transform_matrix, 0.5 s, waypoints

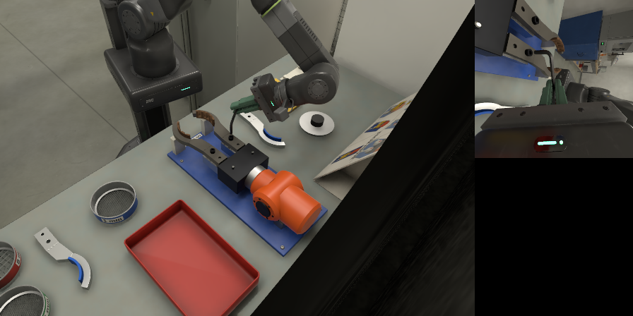R 484 74 136, -60 -62 -51, -35 -36 86, 5. Base. Camera 1059 -277 723, -55 34 -76, 51 86 2
matrix: 0.720 -0.352 -0.598 0.484 -0.694 -0.363 -0.621 0.074 0.001 0.863 -0.506 0.136; gripper: 0.005
base: 0.000 0.000 0.000

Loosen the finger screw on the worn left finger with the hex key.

matrix: 0.714 -0.352 -0.605 0.484 -0.700 -0.352 -0.621 0.074 0.005 0.867 -0.498 0.127
